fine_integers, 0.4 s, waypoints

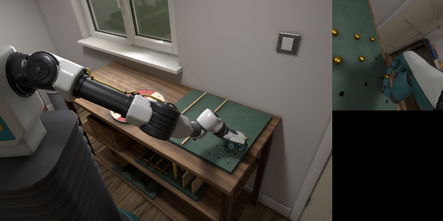R 115 -764 38, -20 -7 -98, 8 -99 6, 3, tips 18 33 106, 18 57 108, 7 44 66, -10 41 58, -22 41 53. Base. Camera -559 -538 814, 79 6 -60, 0 -99 -11
11546,-76396,3812,30572,1152,-3096,259,1784,3307,10646,1841,5742,10769,658,4390,6567,-1005,4111,5834,-2152,4095,5279,0,0,0

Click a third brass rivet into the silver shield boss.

15878,-71576,6338,30486,2129,-3148,0,1784,3662,10453,1941,5293,10520,658,4506,6402,-1002,4229,5736,-2151,4095,5179,-2,-4,0
